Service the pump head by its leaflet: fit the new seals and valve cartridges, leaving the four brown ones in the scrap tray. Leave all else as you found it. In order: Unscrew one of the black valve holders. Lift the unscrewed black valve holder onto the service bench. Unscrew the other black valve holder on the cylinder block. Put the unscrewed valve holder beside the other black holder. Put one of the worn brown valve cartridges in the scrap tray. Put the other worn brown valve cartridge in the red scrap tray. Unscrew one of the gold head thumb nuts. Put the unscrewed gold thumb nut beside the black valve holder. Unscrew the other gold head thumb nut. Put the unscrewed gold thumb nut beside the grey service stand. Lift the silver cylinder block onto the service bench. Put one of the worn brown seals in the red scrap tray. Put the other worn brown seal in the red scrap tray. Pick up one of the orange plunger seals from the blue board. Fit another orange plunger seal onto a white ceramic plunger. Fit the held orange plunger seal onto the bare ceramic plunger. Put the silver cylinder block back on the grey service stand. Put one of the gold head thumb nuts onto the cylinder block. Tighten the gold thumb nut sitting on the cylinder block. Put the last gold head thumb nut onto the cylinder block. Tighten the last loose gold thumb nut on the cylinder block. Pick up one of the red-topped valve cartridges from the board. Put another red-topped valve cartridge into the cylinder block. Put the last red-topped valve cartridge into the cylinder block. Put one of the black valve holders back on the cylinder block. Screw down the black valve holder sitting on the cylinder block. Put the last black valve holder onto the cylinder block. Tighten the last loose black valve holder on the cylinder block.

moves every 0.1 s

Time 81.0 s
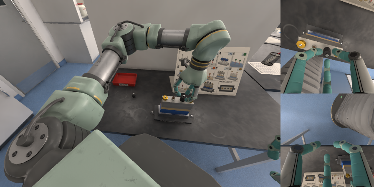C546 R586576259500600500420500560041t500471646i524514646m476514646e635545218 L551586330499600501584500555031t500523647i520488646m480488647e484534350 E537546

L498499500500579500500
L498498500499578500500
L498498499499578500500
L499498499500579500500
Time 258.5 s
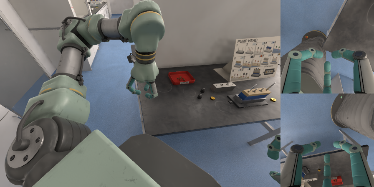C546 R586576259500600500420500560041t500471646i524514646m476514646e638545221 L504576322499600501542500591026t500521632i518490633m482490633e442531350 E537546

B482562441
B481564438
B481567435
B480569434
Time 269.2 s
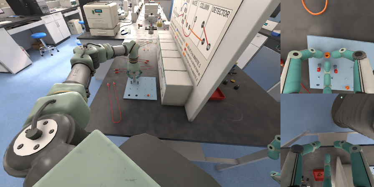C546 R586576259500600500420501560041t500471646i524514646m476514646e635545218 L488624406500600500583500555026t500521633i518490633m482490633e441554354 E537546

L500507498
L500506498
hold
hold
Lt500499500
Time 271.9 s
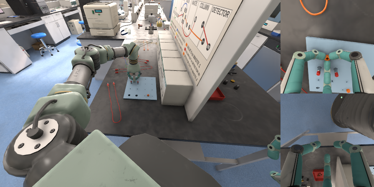C546 R586576259500600500420500560041t500471646i524514646m476514646e635545218 L488626406500600500583500555011t500514632i511493632m488493632e442555354 E537546

L500494499
L500491498
L500487498
L499484498
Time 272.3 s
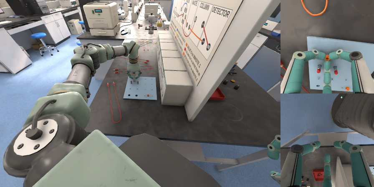C546 R586576259500600500420501560041t500471646i524514646m476514646e635545218 L488624406500600500584500555011t500514632i511493632m488493632e441554354 E537546

L499481499
L499480499
L499483499
hold
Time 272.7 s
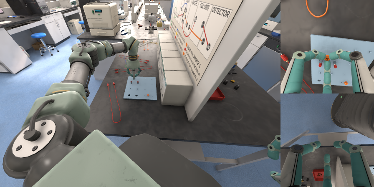C546 R586576259500600500420501560041t500471646i524514646m476514646e635545218 L488619406500600500583500555011t500514632i511493632m488493632e441551354 E537546

hold
hold
hold
L501490496
L501483492500499500500
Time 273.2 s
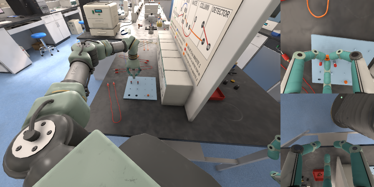C546 R586576259500600500420501560041t500471646i524514646m476514646e635545218 L488618406500600500583500555011t500514632i511493632m488493632e441551354 E537546

L503478479500496500500
L506477465500492500500
L509474449500489500500
L512469438500487500500i499502499
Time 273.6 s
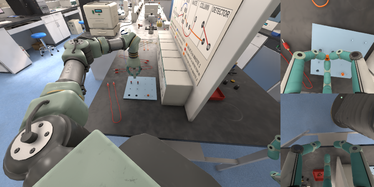C546 R586576259500600499420501560041t500471646i524514646m476514646e635545218 L489612400500600500581500559011t500514632i511493632m488493632e435547352 E537546

L512466429500485500500
L512465424500484500500
L513465422500484500500
L513465422499484500500
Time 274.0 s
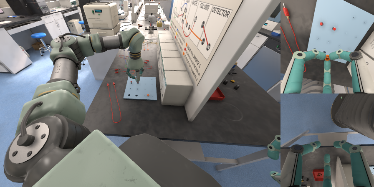C546 R586576259500600500420500560041t500471646i524514646m476514646e635545218 L494600375500600502568499573011t500514632i512494632m488493632e428543350 E537546

L514464422499484500500
L514464421499483500500
L513465421499484500500
L512466422499484500500e522482504
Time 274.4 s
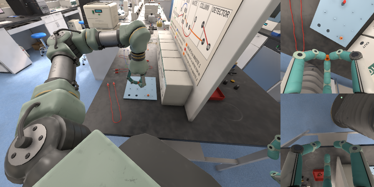C546 R586576259500600499420501560041t500471646i524514646m476514646e635545218 L499589350500600502554499584011t500514632i512494632m488493632e429539349 E537546

L511468426499484501500
L511471432499485501500
L510476443499488500500
L508482455498491500500i499500500m502502498
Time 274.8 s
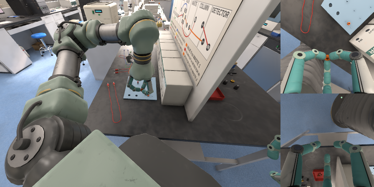C546 R586576259500600500420500560041t500471646i524514646m476514646e635545218 L502581330499600502541498591011t500514632i512494632m488493632e437534351 E537546

L505489471498494500500
L502494485
hold
hold
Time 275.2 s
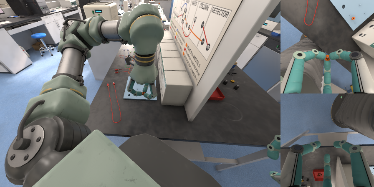C546 R586576259500600500420500560041t500471646i524514646m476514646e635545218 L503577321499600501534500594011t500514632i512494632m488493632e442532352 E537546

hold
B500501501
B497506505
B492517513
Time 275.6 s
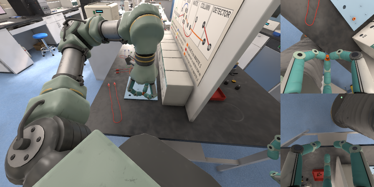C546 R586576259500600500420500560041t500471646i524514646m476514646e634545218 L503577321499600500534500594011t500514632i512494632m488493632e442532352 E537546

B487529523
Li498501499m501501500 B482540533
B477549540
B474555544
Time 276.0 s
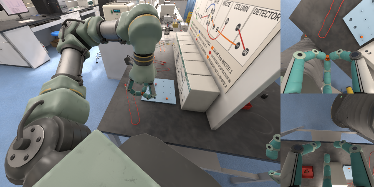C546 R585576259500600500420500560041t500471646i524514646m476514646e637545216 L502577321499600500534500594011t500514632i512494632m488493632e445532351 E537546

B472557546
B472556547
B474554545
B477549540
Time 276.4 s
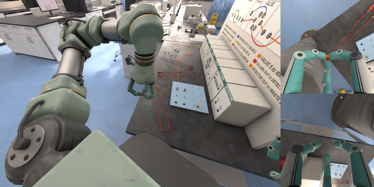C546 R586576259500600499420501560041t500471646i524514646m476514646e636545218 L503577321500600500535500594011t500514632i512494632m488493632e443532352 E537546

B481541533
B486530525
B491518515
hold
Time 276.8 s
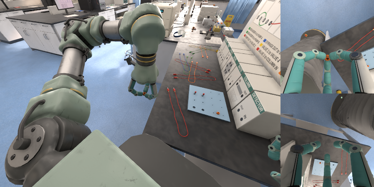C546 R587576259501600499420501560041t500471646i524514646m476514646e638545216 L505577321500600500535500594011t500514632i512494632m488493632e445532351 E537546

hold
hold
hold
hold
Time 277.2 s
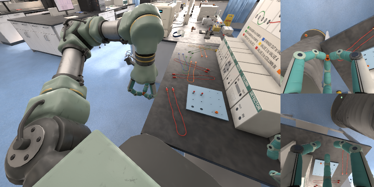C546 R586576259500600500420500560041t500471646i524514646m476514646e634545218 L503577321499600500534500594011t500514632i512494632m488493632e441532352 E537546

hold
hold
hold
hold
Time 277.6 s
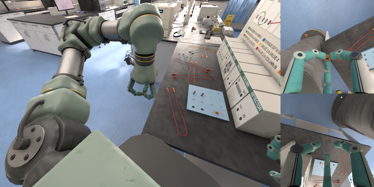C546 R586576259500600500420500560041t500471646i524514646m476514646e635545218 L503577321499600500534500594011t500514632i512494632m488493632e442532352 E537546

hold
hold
hold
E495500
E476499
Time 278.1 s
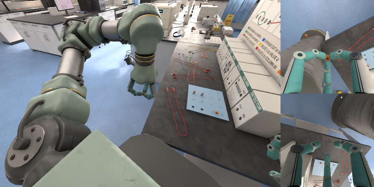C546 R586576259500600500420500559041t500471646i524514646m476514646e635545218 L503577321499600500534500594011t500514632i512494632m488493632e442532352 E537546

E445498
E413498
E394498
E395498
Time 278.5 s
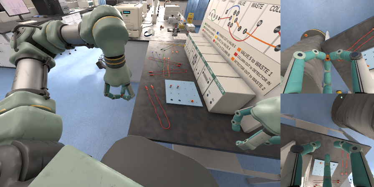C545 R573576283500600500406500533041t500471646i524514646m476514646e632545258 L476577318499600500505500600011t500514632i512494632m488493632e408532329 E520545

E417498
hold
hold
hold
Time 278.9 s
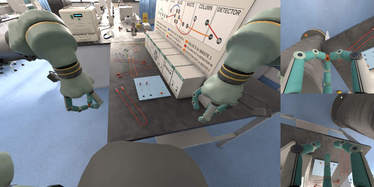C545 R555576301500600500400500506041t500471646i524514646m476514646e619545294 L452578308499600500477500597011t500514632i512494632m488493632e384533300 E503545

hold
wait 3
Rt500499501i502501501m498501501
Rt500488504i511506504m489506504
Rt500473505i527516505m473516505
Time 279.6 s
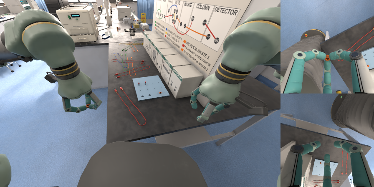C545 R555576302500600500400500505046t500469648i527515648m473515648e618545295 L452578307499600500477500597011t500514632i512494632m488493632e384533299 E503545

Rt500458502i539523501m461523501
Rt500461497i537521496m463521496
Rt500473495 Li499502499m502501498
Rt500486496m489506496
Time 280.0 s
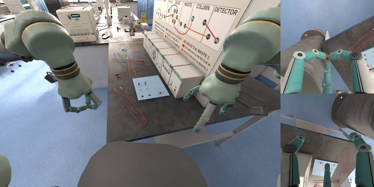C545 R555576302500600500400500505138t500424648i567539648m433539648e618545295 L452578307499600500477500597011t500514632i512494632m488493632e384533299 E503545

hold
hold
hold
R498498507500494500500t500510500i494497500m506497500
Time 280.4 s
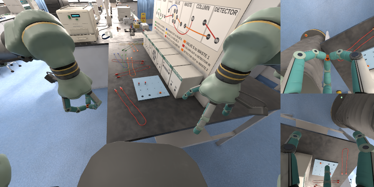C545 R555576302500600500400500505142t500417646i571541647m429541647e618545295 L452578307499600500477500597011t500514632i512495632m488493632e384533299 E503545

R495498516500486500500t500513500i489494500m510494500
R491498532500475500500t500512500m510494500
R487500547500464500500t500508500i491495500m509495500
R483502562500454500500t500506500i490495500m509495500
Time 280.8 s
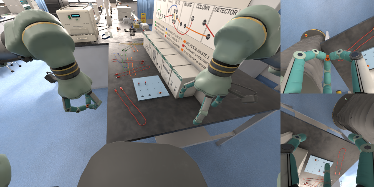C545 R552576310500600499402500482121t500431647i560534647m440534647e616542297 L452578307499600500477500597011t500514632i512495632m488493632e384533299 E503545

R480504573501446500500t500505500i490494500m510495500
R479504580501441500500t500505500i490494500m509495500
R479504583501439500500t500506500i490494500m509495500
R480503584502438501500t500507500i490494500m509494500
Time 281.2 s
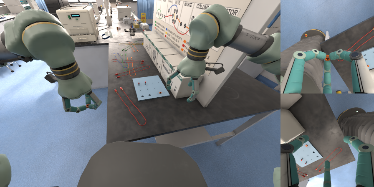C545 R546578334501600499430499428100t500438647i548528647m451528647e606536303 L452578307499600500477500597011t500514632i512495632m488493631e384533299 E503545

R481505582502438501500t500508500i490494500m510494500
R481511578502436501500t500508500i490494495m510494497 Li498501499m501501500
R480519572502435500500t500509500i490494491m510494493
R483533561502433500500t500509500i489494487m510494489
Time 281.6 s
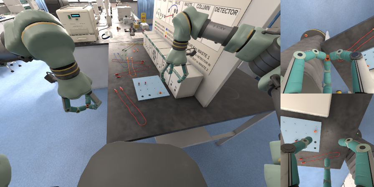C545 R540581360500600499493499400073t500448647i535520643m464521644e589532311 L452578307499600500477500597011t500514632i512494632m488493632e384532299 E503545

R487546548502432500500t500510498i490494490m510494489
R492558532501435501500t500512492i490495494m510495492
R496564518501440501500t500512489i491495498m509495496
R498567507501446501500t500512488i495497499m508495498e494543508
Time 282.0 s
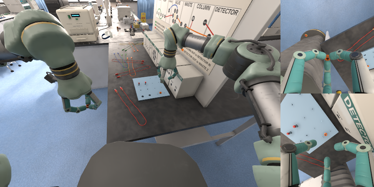C545 R536598373500600499561499421046t500463640i523513633m475514633e578539317 L452578307499600500477500597011t500514632i512494632m488493632e384532298 E503545

R499565501501450501500t500510492i495497499m505497499
R499557499501459501500t500508496i497498500m504498500
R500545499501468500500t500506499m503499500
R500529499501480500500t500505500m502499500
